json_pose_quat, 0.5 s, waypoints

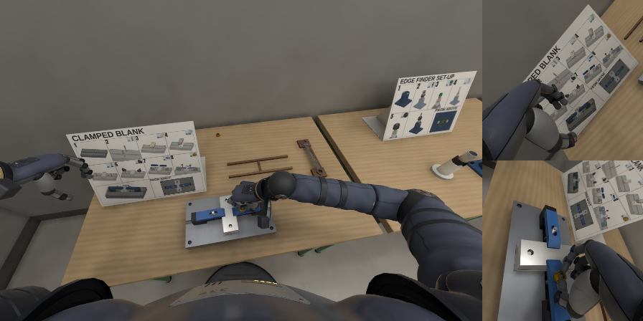R 355 -10 84, -4 -2 -100, 37 93 -3, 4, tips 16 33 107, 20 60 109, 6 44 72, -10 41 64, -22 40 58. L 351 430 273, 0 0 -100, -98 18 0, 49, tips 15 -15 124, 24 -78 125, 6 -79 125, -10 -40 66, -21 -39 60. Base. Camera 124 -1 680, 59 -1 -80, -1 -100 0
{"right": {"position": [0.355, -0.010, 0.084], "rotation": [0.018, -0.187, -0.982, 0.011], "gripper": 0.004, "thumb": [0.016, 0.033, 0.107], "index": [0.020, 0.060, 0.109], "middle": [0.006, 0.044, 0.072], "ring": [-0.010, 0.041, 0.064], "little": [-0.022, 0.040, 0.058]}, "left": {"position": [0.351, 0.430, 0.273], "rotation": [0.000, 0.642, -0.767, 0.002], "gripper": 0.049, "thumb": [0.015, -0.015, 0.124], "index": [0.024, -0.078, 0.125], "middle": [0.006, -0.079, 0.125], "ring": [-0.010, -0.040, 0.066], "little": [-0.021, -0.039, 0.060]}, "base": [0.000, 0.000, 0.000]}

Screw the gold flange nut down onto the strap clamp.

{"right": {"gripper": 0.009, "thumb": [0.019, 0.030, 0.107], "index": [0.018, 0.064, 0.107], "middle": [0.006, 0.044, 0.071], "little": [-0.021, 0.040, 0.057]}, "left": {"rotation": [0.001, 0.641, -0.768, 0.002], "gripper": 0.048, "index": [0.023, -0.078, 0.125], "middle": [0.006, -0.078, 0.125], "ring": [-0.010, -0.041, 0.066]}, "base": [0.000, 0.000, -0.001]}
